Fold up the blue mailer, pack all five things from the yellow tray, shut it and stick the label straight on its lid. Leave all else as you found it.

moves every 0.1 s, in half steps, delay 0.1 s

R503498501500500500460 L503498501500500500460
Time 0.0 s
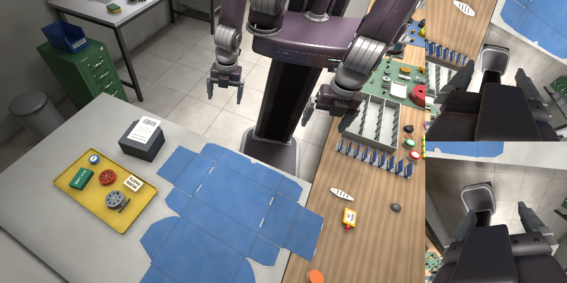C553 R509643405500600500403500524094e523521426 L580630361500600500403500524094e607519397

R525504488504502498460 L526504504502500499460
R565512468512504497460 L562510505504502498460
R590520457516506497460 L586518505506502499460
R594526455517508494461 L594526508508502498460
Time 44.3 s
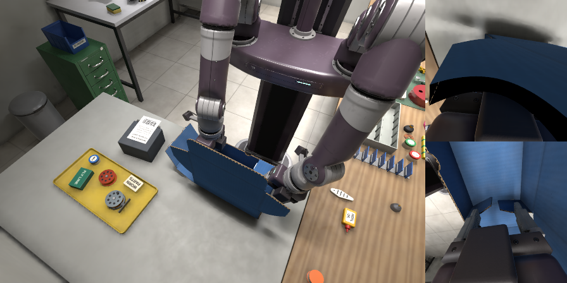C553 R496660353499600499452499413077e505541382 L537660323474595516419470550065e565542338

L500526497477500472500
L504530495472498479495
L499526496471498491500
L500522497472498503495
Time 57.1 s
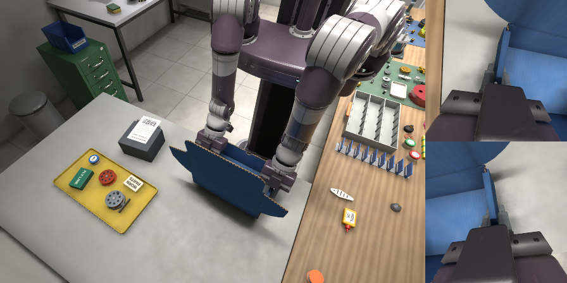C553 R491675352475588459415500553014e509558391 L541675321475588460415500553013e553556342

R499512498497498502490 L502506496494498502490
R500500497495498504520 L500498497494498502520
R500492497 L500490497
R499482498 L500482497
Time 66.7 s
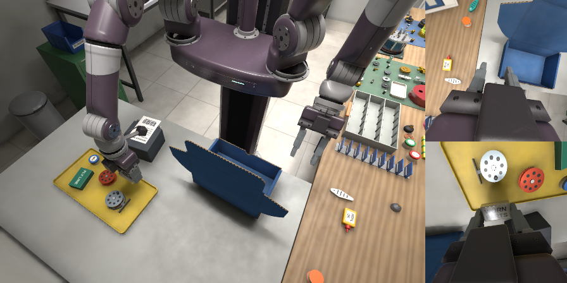C553 R434657340500600499416501554059e450547383 L558629332472582450413500549042e573513365

R561468582503500500500
R565486591
R565494594
R565496594
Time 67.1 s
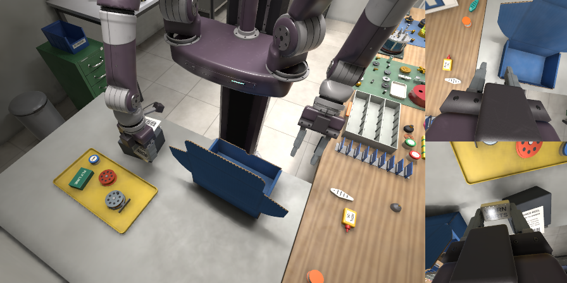C553 R448653358499600500416500554059e458536392 L558629332472582450413500549042e573513365

R570496590
R584496566
R597494537
R600494496
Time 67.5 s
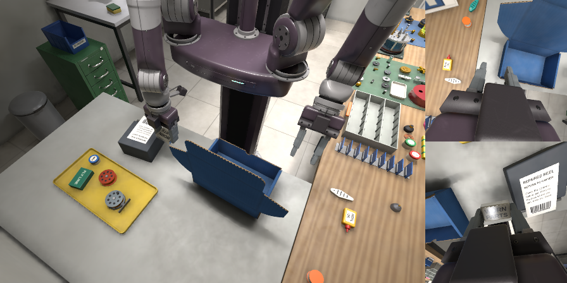C553 R462652371499600500416499554059e465531397 L558629332472582450413500549042e573513365

R600496463
R600496446
R598494444
R596494444
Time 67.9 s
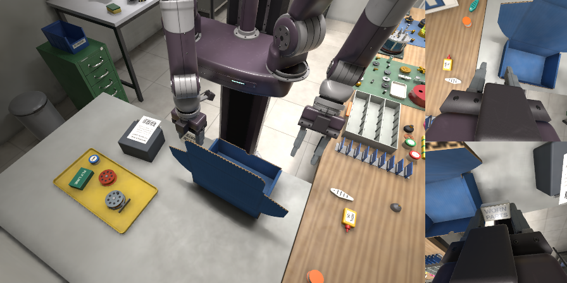C553 R486651361499600501416499554059e481533393 L558629332472582450413500549042e573512365

R594500445
R582528452
R563560464
R532588480
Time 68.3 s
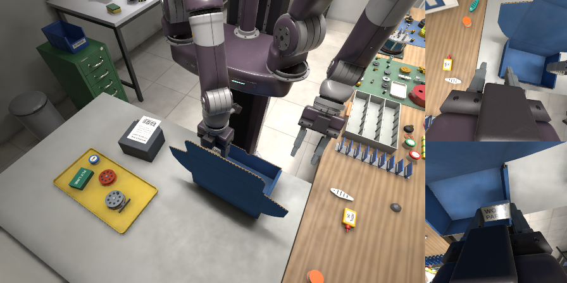C553 R503657351499600501416498554059e491542387 L559629332472582450413500549042e573512365

R508598491
R497580500
R498552501
R501532502
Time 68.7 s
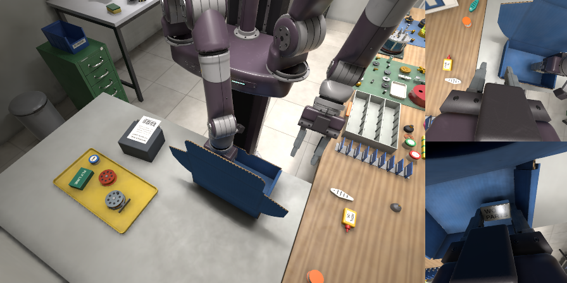C553 R504674349500600501416499554059e494556381 L558629332472582450413500549042e573512365

R501522504497500500514
R500510503497500500509
R500502503500500500500
hold
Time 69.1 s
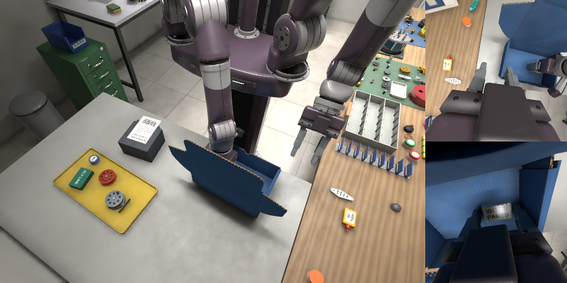C553 R505677349500600500416500554068e494558380 L558629332472582450413500549042e573512365

hold
hold
R499454506
R499406506
R496386508
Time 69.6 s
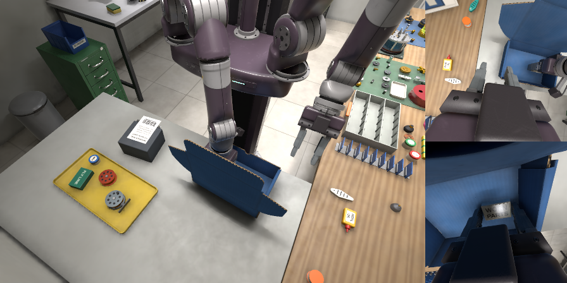C553 R505674349500600500416500554068e494555381 L558629332472582450413500549042e573512365

R485394517500500500485
R456420531
R427452546
R410480557503500500500
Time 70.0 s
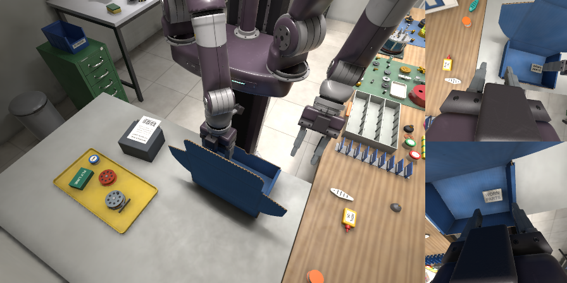C553 R498651354501600499415501553068e486534392 L559629332472582450413500549042e573512365

R404496562
R402502563
R403504560e444488526
R400504557e443494524
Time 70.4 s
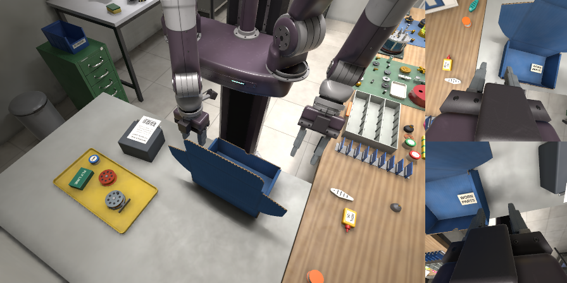C553 R478651366501600500415501553053e474530397 L558629332472582450413500549042e573513365

R397504550e439496519
R391502529e433498511
R386502507e432506504
R384504491e432512497
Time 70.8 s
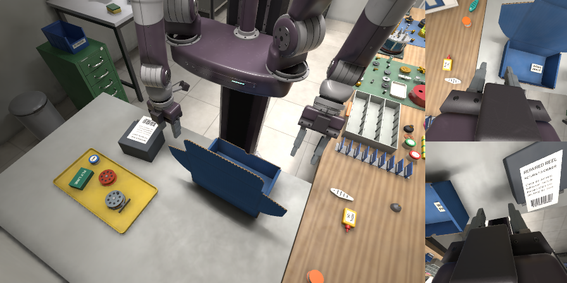C553 R456651374502600500416501553053e460530400 L558629332472582450413500549042e573513365

R386506480e435518492
R386506474e438522492
R386506477e441528495 Le502500496
R387506479
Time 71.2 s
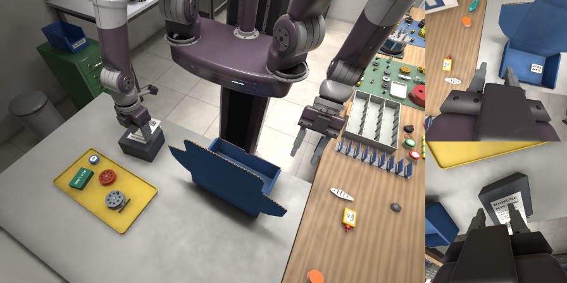C553 R432653369502600500415501553053e446535398 L558629332472582450413500549042e573513365

R389508477
R390512476
R389518477
R390526479
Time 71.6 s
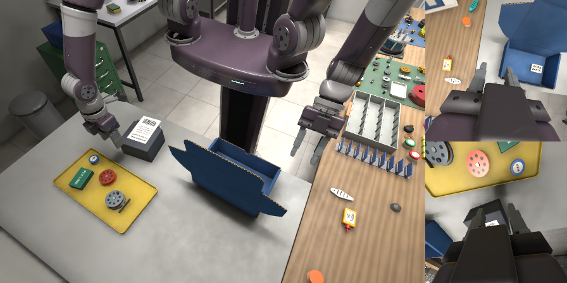C553 R412655365502600501416501553053e436541397 L558629332472582450413500549042e573513365

R398530480
R436520489
hold
R498498501
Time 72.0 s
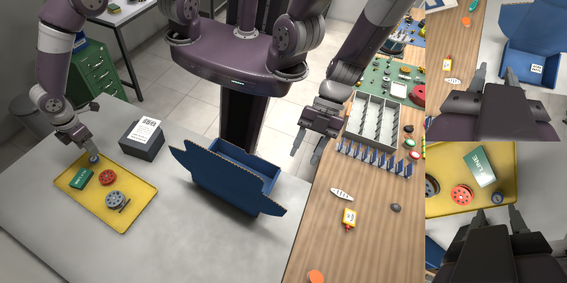C553 R393660361501600501416501554053e425553395 L558629332472582450413500549042e573513365

hold
hold
hold
R502536499
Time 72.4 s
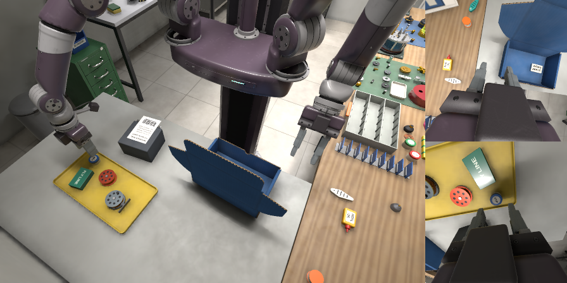C553 R392660361500600500415500553053e425553395 L558629332472582450413500549042e573513365

R503568498
R503568500
R501550502
R501534502
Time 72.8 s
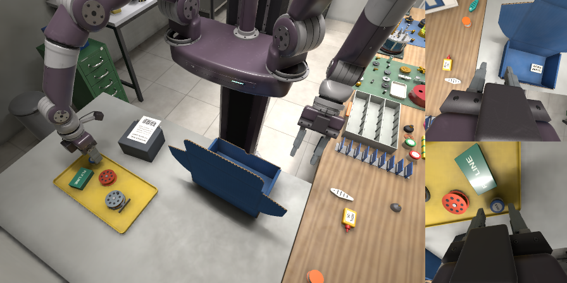C553 R393672360501600501416500553053e423563393 L558629332472582450413500549042e573512365

R500522503
hold
hold
hold
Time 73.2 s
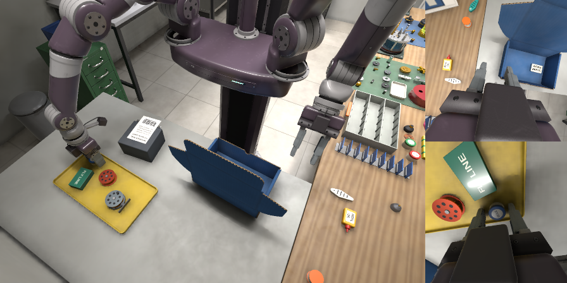C553 R393677360500600500416500553053e423565392 L558629332472582450413500549042e573512365

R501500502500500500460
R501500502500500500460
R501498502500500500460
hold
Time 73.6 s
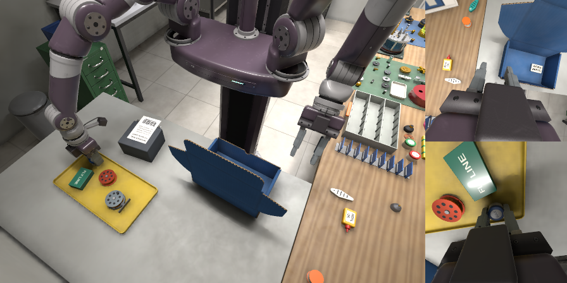C553 R393677361500600501416500554033e423566392 L558629332472582450413500549042e573512365

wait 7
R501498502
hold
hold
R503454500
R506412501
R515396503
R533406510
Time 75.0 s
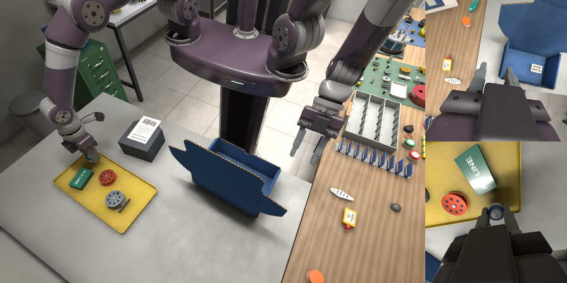C553 R393668360500600500416500554033e425558394 L558629332472582450413500549042e573512365

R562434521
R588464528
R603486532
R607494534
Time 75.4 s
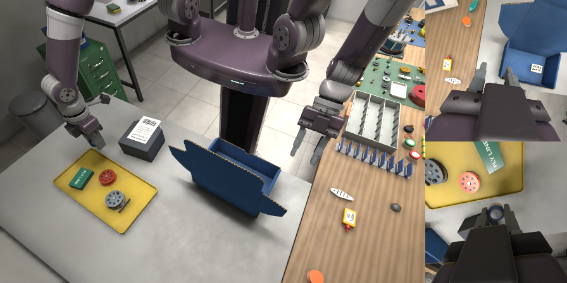C553 R408653364499600500416499554033e436540398 L558629332472582450413500549042e573513365

R606496532
R605496528
R605498528
R606498529
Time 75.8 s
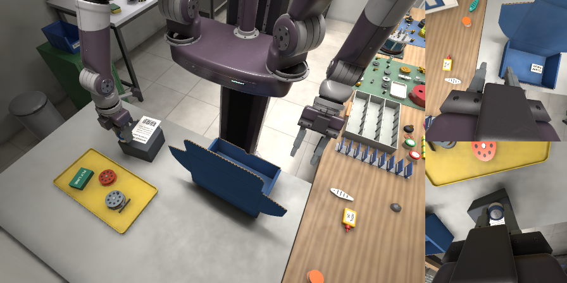C553 R430653370499600500416499554033e448534399 L558629332472582450413500549042e573513365

R606498529
R605496528
R606496522
R607496514
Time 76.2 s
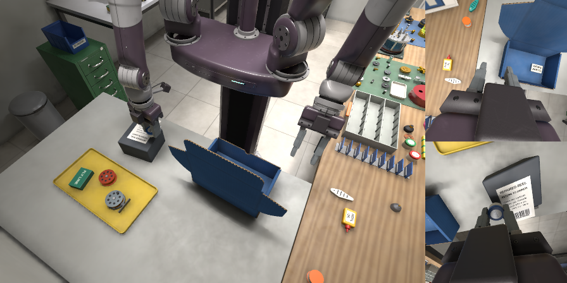C553 R452652375499600500416499554033e462530400 L558629332472582450413500549042e573512365

R605496492
R602496469
R597496455
R593494451
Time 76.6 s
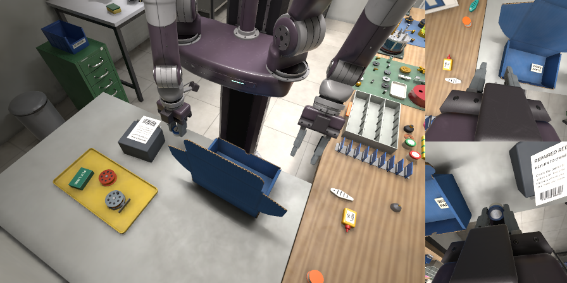C553 R474652372499600501416499554033e475530397 L558629332472582450413500549042e573512365

R594492448
R595492447
R595494447
R595494447
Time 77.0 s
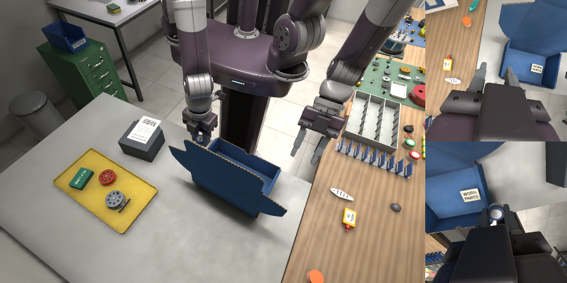C553 R494650360499600501416499554033e487534393 L558629332472582450413500549042e573512365

R596498448
R593506451
R579532454
R557562463
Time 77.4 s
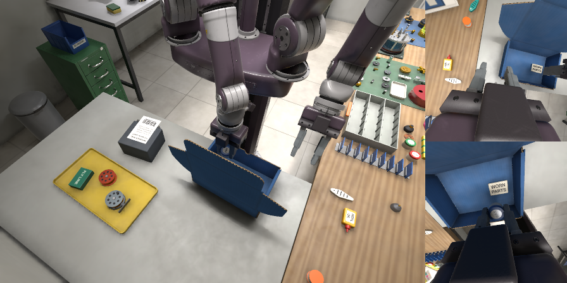C553 R512651350499600501416499554033e496539390 L558629332472582450413500549042e573512365

R530588477
R511596489
R500578497
R498552501
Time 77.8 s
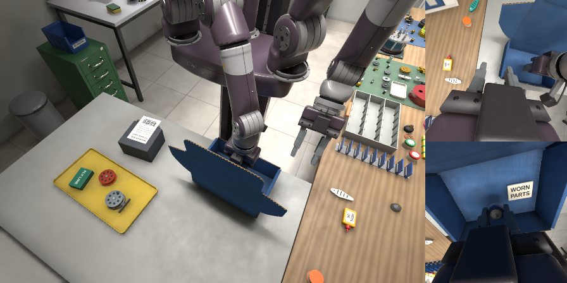C553 R520670344500600502416499553033e502558381 L558629332472582450413500549042e573512365

R497532502497500500500
R498522504497500500515
R500512503500500500510
R500502503500500500500
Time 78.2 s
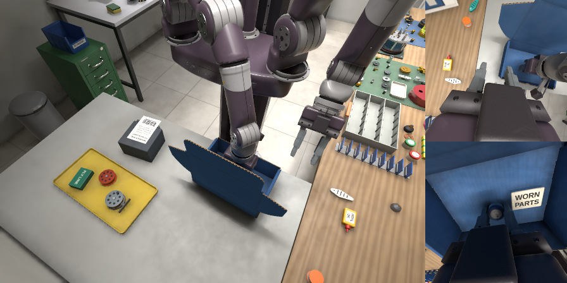C553 R520677345500600500416500554046e503563381 L558629332472582450413500549042e573512365

hold
hold
hold
hold
R498454501
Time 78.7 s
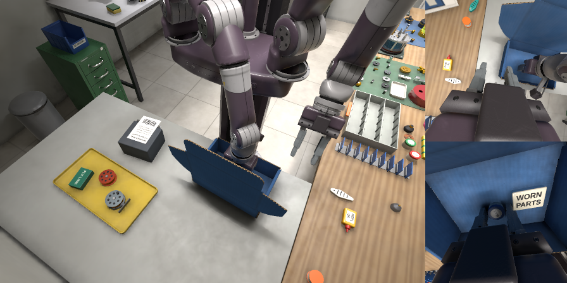C553 R520677345500600500416500554043e503562381 L558629332472582450413500549042e573512365

R497408502
R495388506
R488396514
R460420531
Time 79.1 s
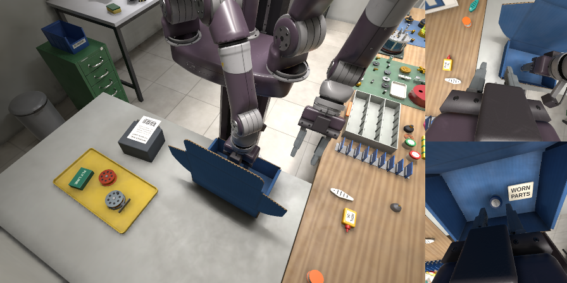C553 R519662345500600500416501553043e501550384 L558629332472582450413500549042e573512365

R430452547501500502529
R412480556
R405498561
R402502563
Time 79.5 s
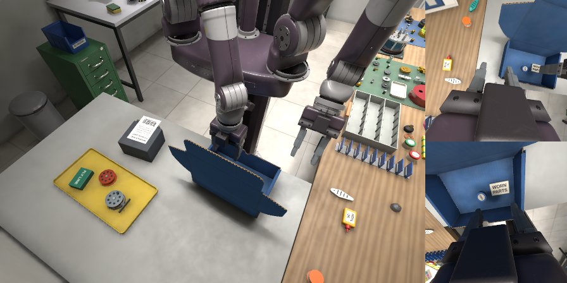C553 R504650355500600499415501553072e490535392 L558629332472582450413500549042e573512365

R403502565e447480526
R405502561e447484526
R406502558e446486522
R404502559e445488520
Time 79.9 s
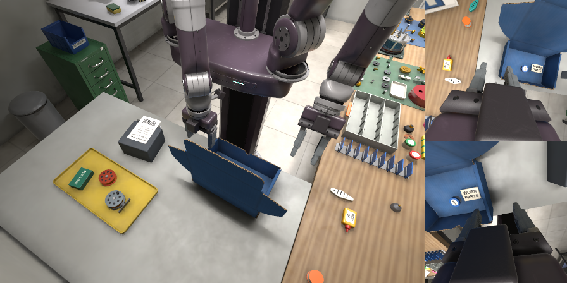C553 R484651367501600500415501553072e478531398 L558629332472582450413500549042e573513365

R400502554e442490520
R397502534e437498511
R393504509e436504502
R396506477e437514488
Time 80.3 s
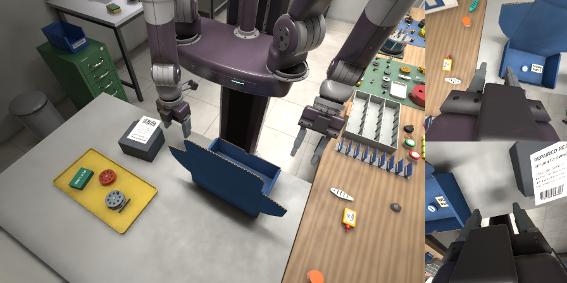C553 R463652376501600500415501553072e464530400 L558629332472582450413500549042e573513365

R399506452e443522478
R402506442e445526474
R405506442e448530475
R409506441e453536476 Le502500493
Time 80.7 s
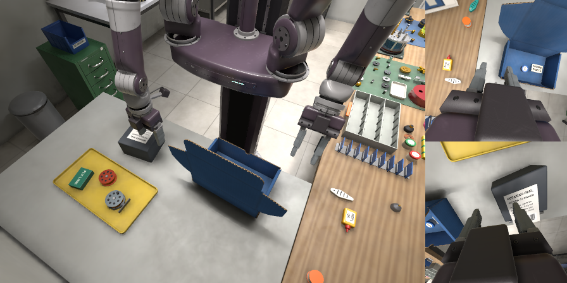C553 R442653365501600500415501553072e452535395 L558629332472582450413500549042e572513366

R411506440
R412512439
R414518438
R415526439
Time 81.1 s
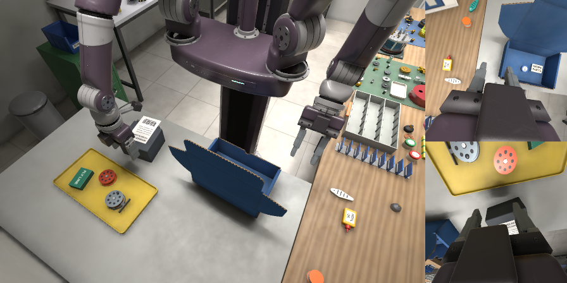C553 R424656352501600501415500553072e442545389 L558629332472582450413500549042e573513365

R420532446
R450522468
R481506489
hold
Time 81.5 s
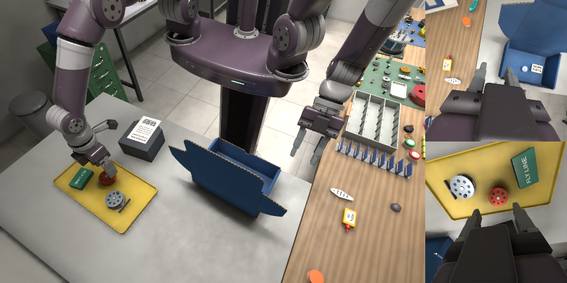C553 R411661343501600501415500553072e437555385 L558629332472582450413500549042e573512365

hold
R494536499
R489572499
R490572500
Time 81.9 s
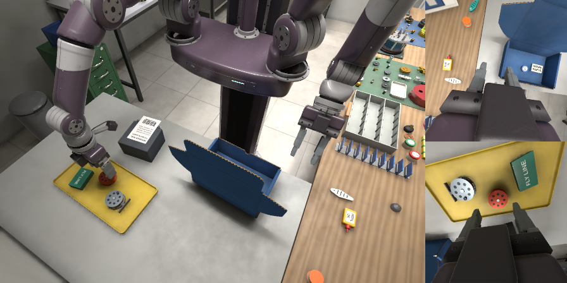C553 R410666343500600500415500553072e435561383 L559629332472582450413500549042e573513365

R496550501
R500530503
R501520504
R500510503
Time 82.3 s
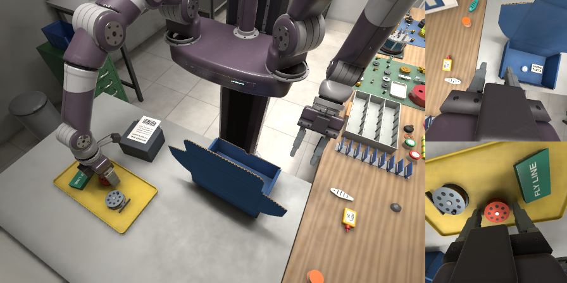C553 R409676342500600500415500553072e434568382 L558629332472582450413500549042e573512365

hold
hold
R501498502500500500460
R501498502500500500460
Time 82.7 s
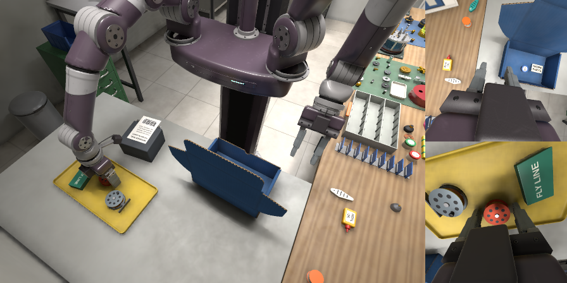C553 R409677342500600500416500553072e434568382 L558629332472582450413500549042e573512365

R501498502500500500460
R500498503500500500490
R500498503500500500490
R500498503500500500490
R501498502
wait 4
R500454503
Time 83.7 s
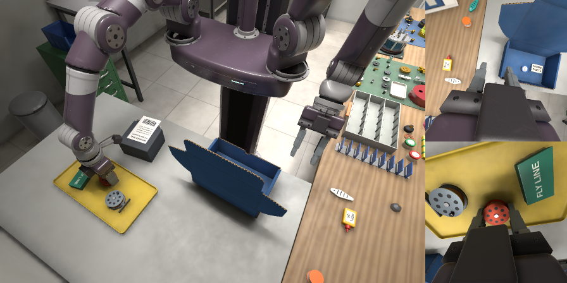C553 R409677342500600500415500553052e434568382 L558629332472582450413500549042e573512365

R502410503
R512390509
R526400518
R550428532
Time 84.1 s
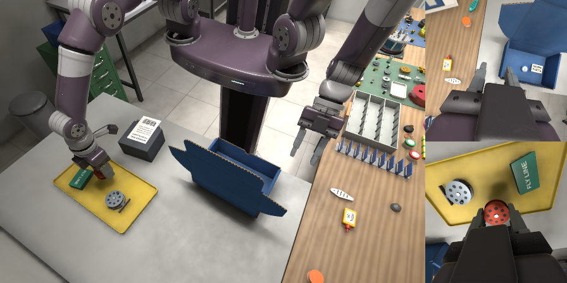C553 R410663343499600500416500553052e436556385 L558629332472582450413500549042e573513365

R572460548
R585484558
R589494560
R592496557
